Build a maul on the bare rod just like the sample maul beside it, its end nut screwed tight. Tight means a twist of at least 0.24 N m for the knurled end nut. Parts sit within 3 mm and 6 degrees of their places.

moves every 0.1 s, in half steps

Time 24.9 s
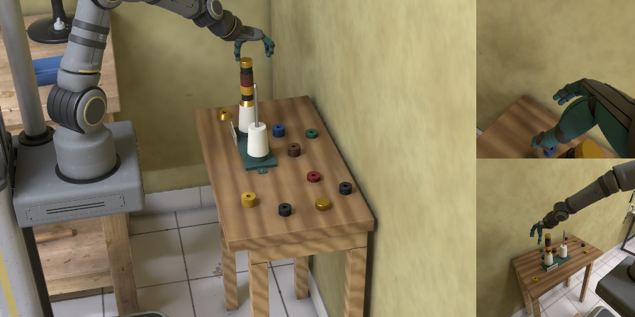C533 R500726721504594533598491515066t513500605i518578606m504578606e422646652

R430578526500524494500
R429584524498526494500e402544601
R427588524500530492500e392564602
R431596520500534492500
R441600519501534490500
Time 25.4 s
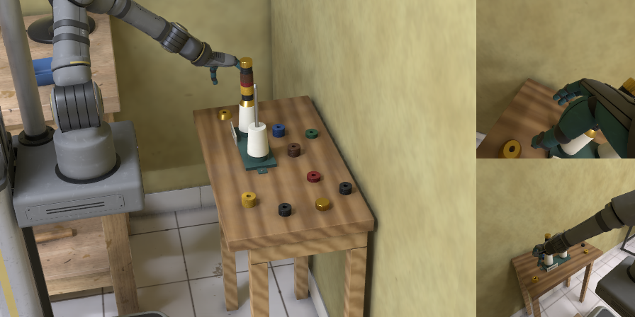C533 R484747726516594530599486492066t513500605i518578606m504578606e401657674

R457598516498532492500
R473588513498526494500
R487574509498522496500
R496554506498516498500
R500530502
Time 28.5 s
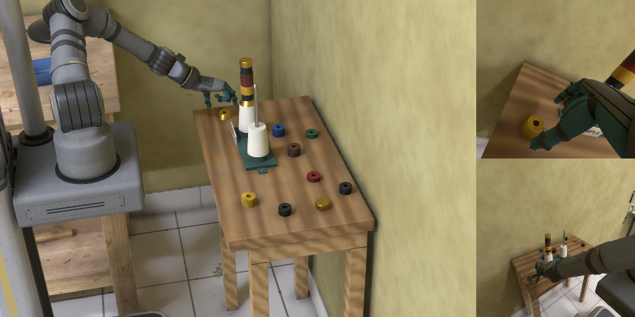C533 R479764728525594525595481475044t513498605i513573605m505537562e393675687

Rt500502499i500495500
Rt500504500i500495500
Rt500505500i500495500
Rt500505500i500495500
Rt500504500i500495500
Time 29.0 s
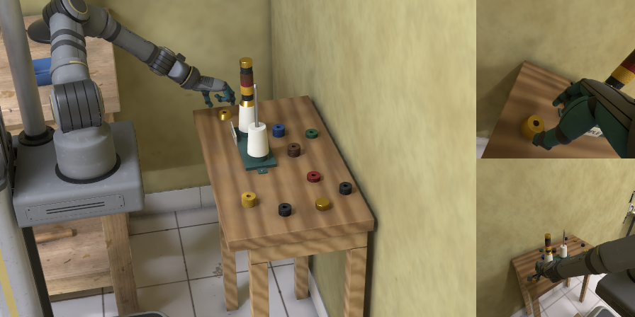C533 R479764728525594525595482475036t513503605i513567605m505537562e393675687

Rt500504500i500495500
Rt500504500i500495500
Rt500504500i500495500
Rt500505500i500495500
Rt500505500i500495500
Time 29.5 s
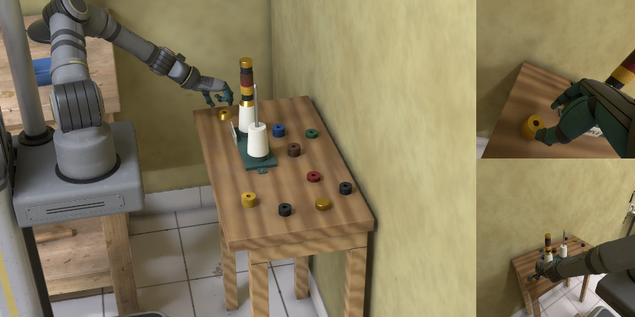C533 R479764728525594525595481475026t513509605i513559605m505537562e393675687

Rt500505500i500495500
Rt500505500i500495500
Rt500505500i500495500
Rt500505500i500495500
Rt500505500i500494500
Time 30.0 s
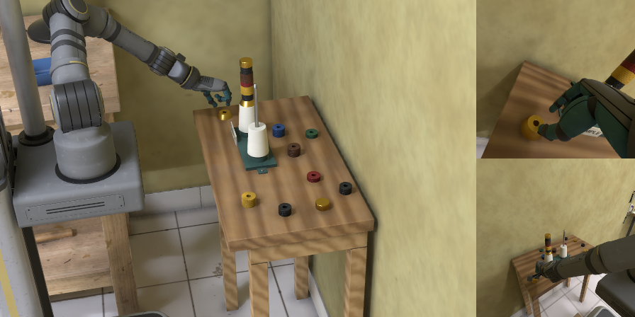C533 R479764728525594525595482475015t513516605i513552606m505537562e393675687

Rt500505500i500494500
Rt500505500i500496500
Rt499505500
Rt500505500
Rt500506500
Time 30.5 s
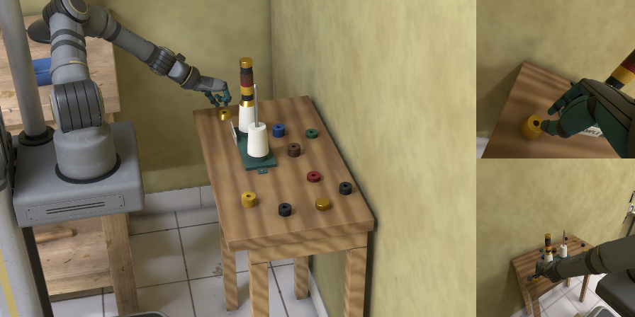C533 R479764728525594525595481475006t513523605i513547606m505537562e393675687

Rt500506500
Rt500506500
Rt500506500
Rt500504499i501496499
Rt500503500i500500499
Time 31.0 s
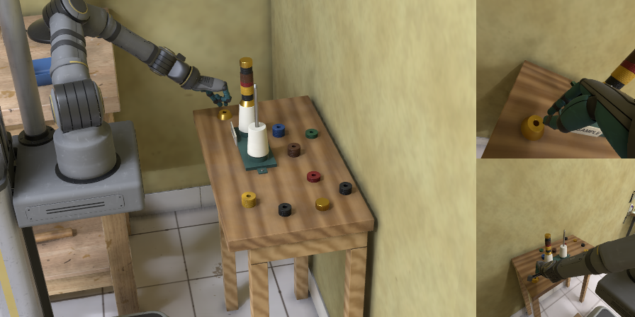C533 R479764728525594525595482475000t513531604i514545605m505537562e393675687

hold
Ri500502500
Ri500501501
hold
R502500498
R508512504
R515528511
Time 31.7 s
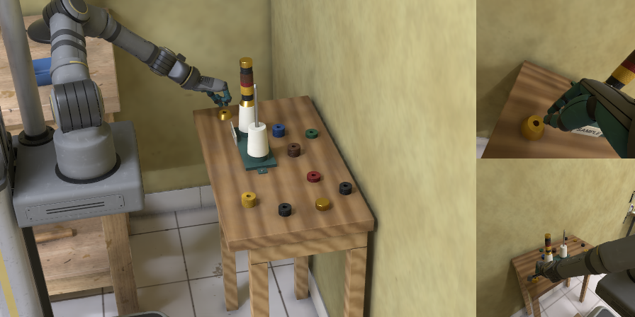C533 R480765729525594525595481475000t513532605i514547606m505537562e393676687

R515534511
R510528505
R504520500
R502512498
R502508498
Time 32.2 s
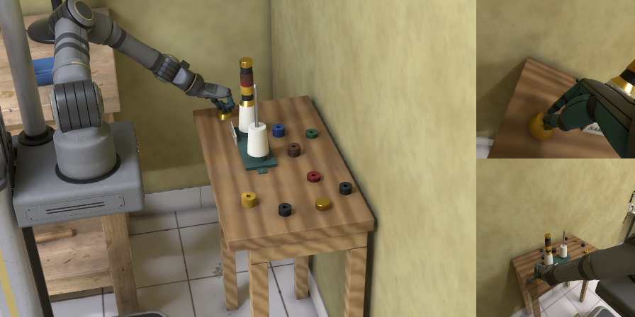C533 R482771730525594525595482475000t513533605i514547606m505537562e395681690

Rt499499500
hold
Rt498498500
hold
Rt498497500
Rt497497500e490510501
R500502496e478518503
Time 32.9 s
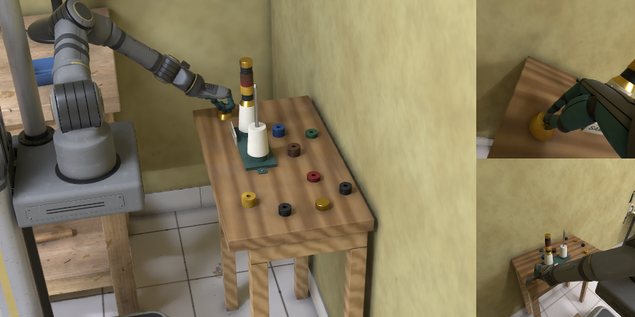C533 R482771730525594525595482474000t514533604i514546606m505537562e394682690

Rt497497501i499501500e474526505
Rt497497501e472528504
Rt497497501e474528503
Re476530503
Rt497497501e478532503
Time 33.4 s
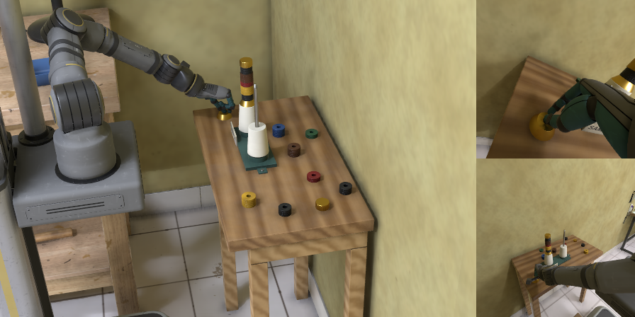C533 R482771730525594525595482474000t513532604i513547605m505537562e388688691

hold
R496502498500498500500
R492502492500496500500
R489502481500492500500t496496501
R484502467500488500500
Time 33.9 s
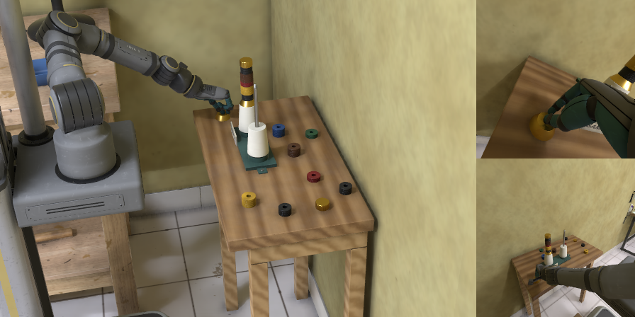C533 R480771729524593526596481478000t513533605i513547606m505537562e385689690

R478502455500484500500
R473502444500480500500i500501499
R469502442500478500500i500500499
R467502444498478500500t497496500i499500500
R469502450498482500500i500500501
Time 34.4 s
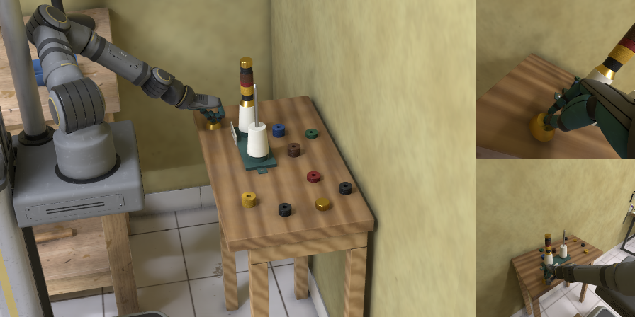C533 R474771717520593530598481493000t512532604i513547605m505537562e380684687

R472502458498484500500
R478502469500488502500e497480490
R485502477500492502500e502482494
Re504488496
hold
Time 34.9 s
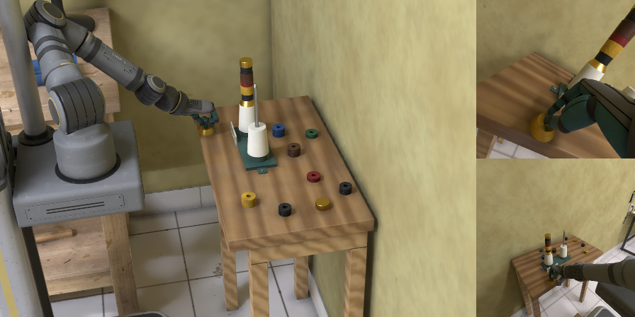C533 R470771712518593531598481499000t512532604i514547606m505537562e378680685

hold
Rt498496501
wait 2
Re510492501
Re518482501
Re526476499
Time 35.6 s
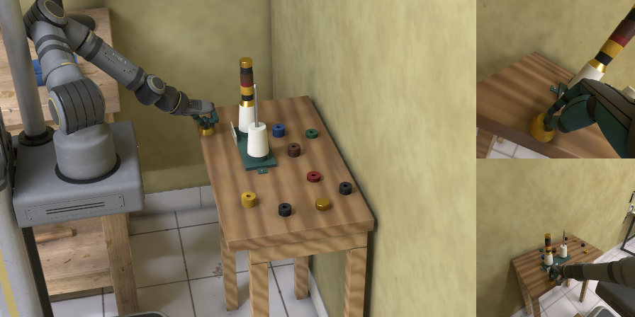C533 R470771712518593531598481499000t512532604i514547606m505537562e380678685

Rt498495502i500501500e526476499
R500498498
R500496498
R500490498t499494501i500501500
R500486500t499495500
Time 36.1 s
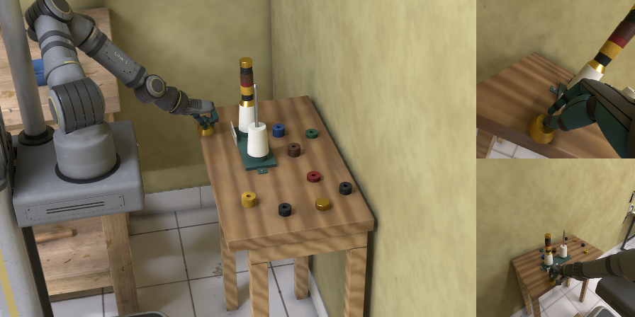C533 R470770712518594531598482500000t512529606i514548606m505537562e383674684

R500480500502498494500
R500478500507498488500t501500500
R500484498507498488500t502503499
hold
R502498498t501503499
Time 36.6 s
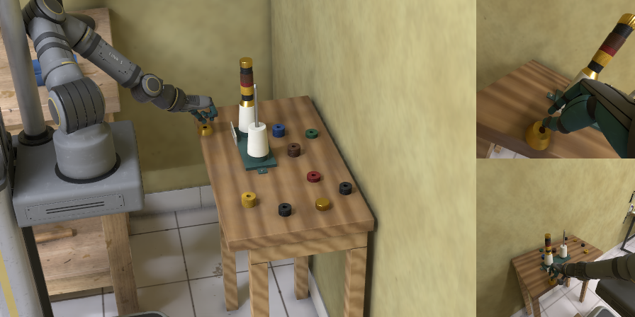C533 R470767712523591534597476500001t512528605i514548606m505537562e379675683

hold
hold
Rt499488500i504508501m500493499
Rt497477500i504508500
Rt495471500i503508500m500494500
Rt496477500i502508499m500497502
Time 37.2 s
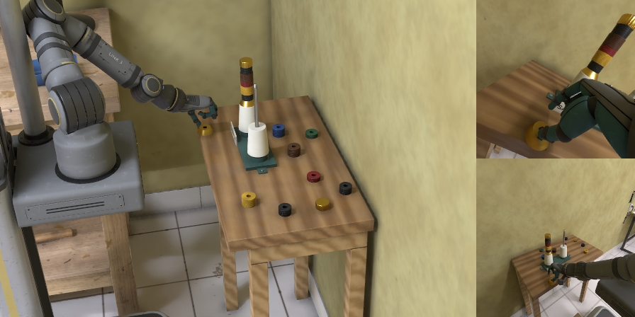C533 R470767712523591534597476500024t509507605i517556606m505530562e379675683

Rt497485499i501509499
Rt498487498
Ri500504500
hold
hold
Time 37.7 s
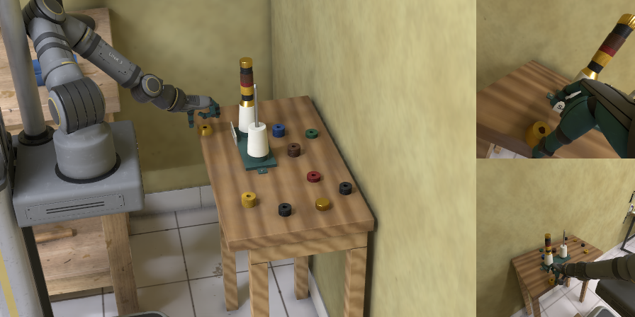C533 R470767712523591534597476500043t507491603i518564605m505529564e379675683

R498512494
R496524492
R496532492
R500530496
R500526498
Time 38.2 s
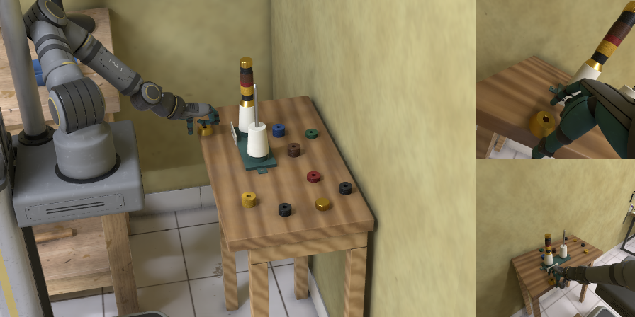C533 R469772711523591534597476500043t507490603i518564605m505529564e379679685

R502518498
R500512498
hold
hold
R502500500
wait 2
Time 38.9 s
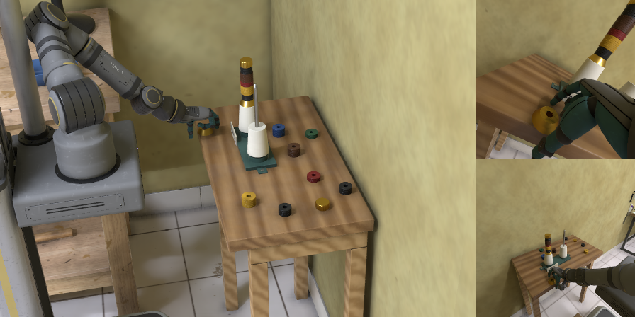C533 R469774711523591534597476500043t507490603i518564605m505529564e380681686

hold
Ri501496501
hold
hold
Ri500496500
Ri500495500
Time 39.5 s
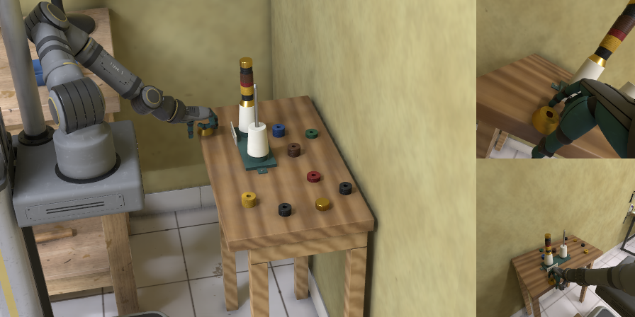C533 R469774711523591534597476500041t507490603i519559606m505529564e380681686

hold
Ri499495500
Ri499494499
Ri499494499
Ri500493499
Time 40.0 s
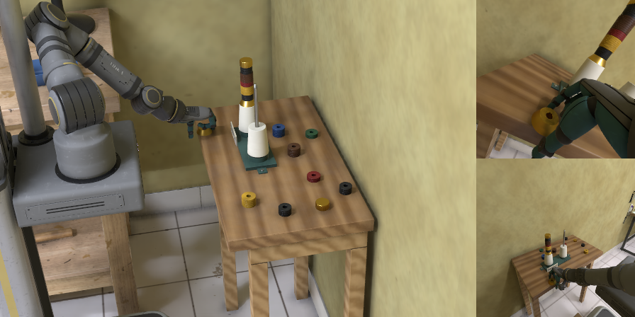C533 R469774711523591534597476500037t507490603i518552606m505529564e380681686

Ri500494499
Ri500493498
Ri499495498
Ri499498499
Ri499503500
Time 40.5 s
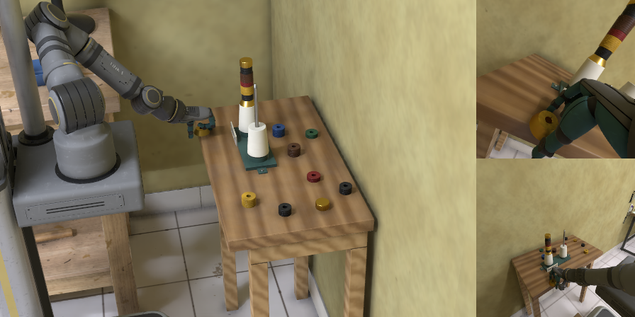C533 R469774711523591534597476500034t507490603i517546604m505529564e380681686

Ri500506501
Rt502507501i500493497
Rt502508502i501492497
Rt502508502i500492497
Rt502510501i500492496
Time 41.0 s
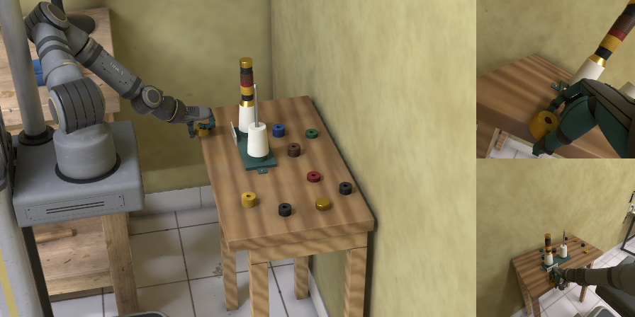C533 R469774711523591534597476500029t508495604i518544603m505529564e380681686

Rt502511501
hold
hold
Rt502508501i498492496
hold
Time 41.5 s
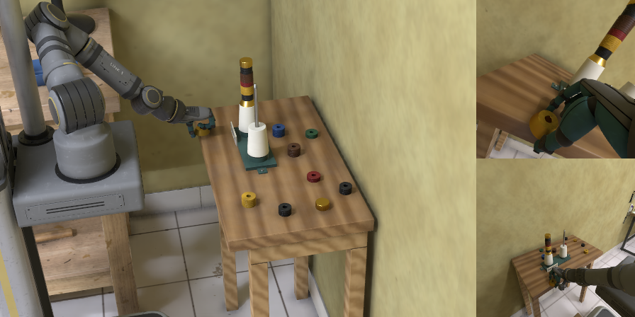C533 R469774711523591534597476500026t508497604i518544603m505529564e380682686

hold
R502496498
R502490496
R502482498
R502474498
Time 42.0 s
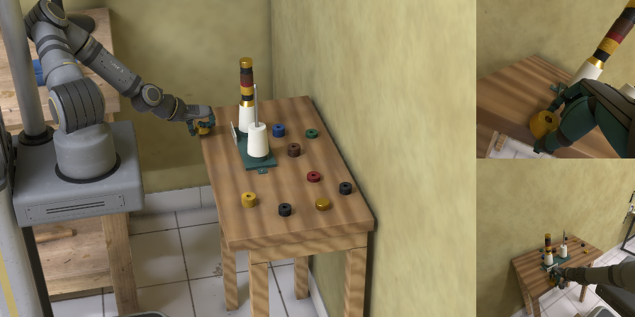C533 R469773711523591534597476500026t508497604i517544603m505529564e380680685

R508468498
R514466499
R514474499
hold
hold
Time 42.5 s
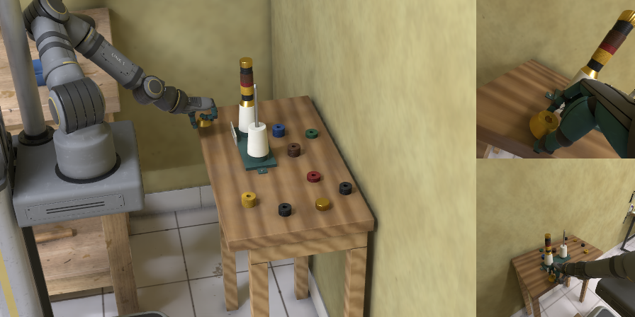C533 R471767711523591534597476500026t508497604i517544603m505529564e381675684

hold
hold
Re520484497
Re538466494
Re552460493
Re557458491
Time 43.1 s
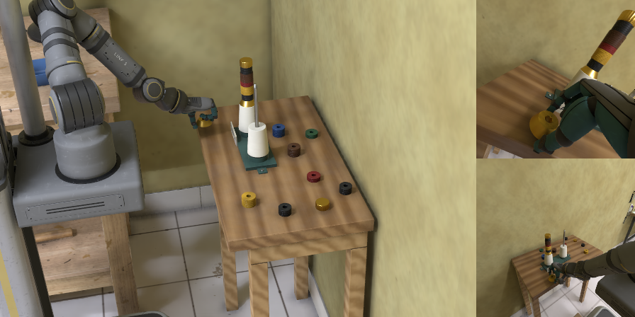C533 R471767711523591534597475500026t508497604i517544603m505529564e386671683

Re563458487
Re569460484
R502498498e573462480
Re575466478
Re573472476
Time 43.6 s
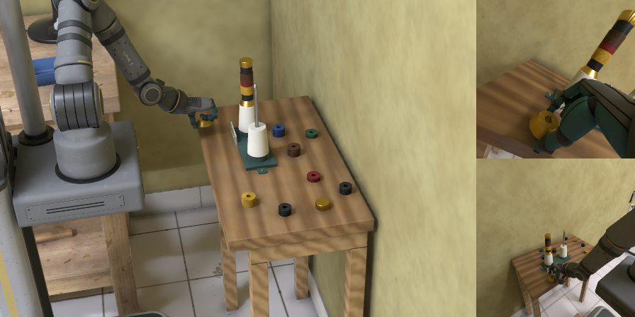C533 R471767711523591534597475500026t508497604i517544603m505529564e402662679

R502488498502502502500e551474475
R502476498500506502500e522476473
R502456496500510500500
R506436492500516498500
R513416485500520498500
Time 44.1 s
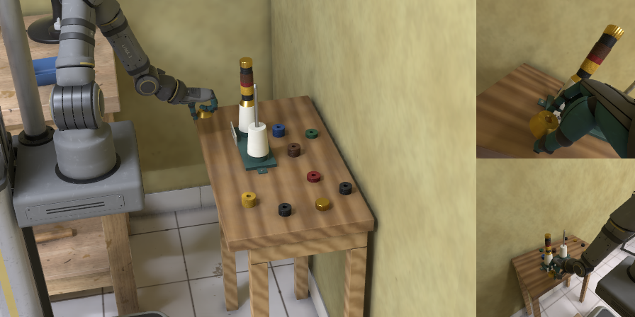C533 R472758710526591532596475493026t508497604i517544603m505529564e407655672

R521404477500524498500
R530398468498524498500
R536398458498524498500
R541402450498522500500
R547408447498520500500
